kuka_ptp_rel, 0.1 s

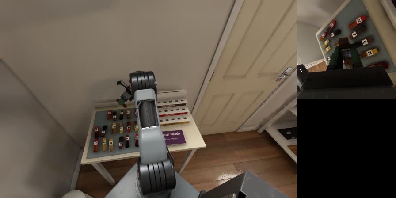R joints 38 49 82 47 67 -89, 545 -213 163, 31 61 -73, 50 -76 -42, 23. Torso joints 592. Base. Head -48 44. Camera -5 106 783, 48 -53 -70, -74 -67 0

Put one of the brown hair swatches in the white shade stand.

PTP_REL {A1 2.23, A2 -0.83, A3 1.81, A4 3.44, A5 0.49, A6 4.43}
GRIP(14.0)
